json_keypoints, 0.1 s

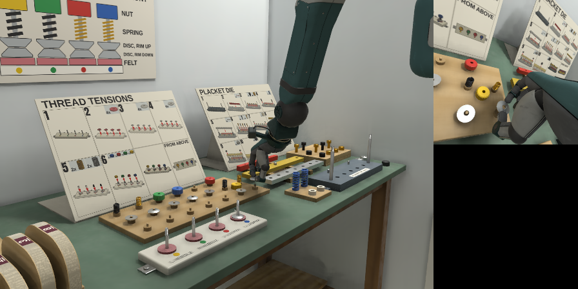R 651 -181 34, 9 13 -99, 86 -52 0, 10, tips 17 28 106, 18 64 108, 6 43 68. Camera -17 574 341, 72 -66 -20, -68 -74 0
{"arm": {"points": [641.1, -197.6, 152.7, 638.5, -173.7, 34.2, 664.2, -189.3, 34.3], "thumb": [17.4, 28.4, 106.3], "index": [18.2, 63.8, 107.7], "middle": [6.5, 43.3, 68.2]}}

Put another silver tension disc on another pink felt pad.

{"arm": {"points": [640.2, -188.6, 157.6, 637.4, -164.6, 39.2, 661.4, -178.5, 39.1], "thumb": [17.6, 29.7, 105.5], "index": [18.6, 61.0, 106.7], "middle": [6.4, 43.4, 68.4]}}
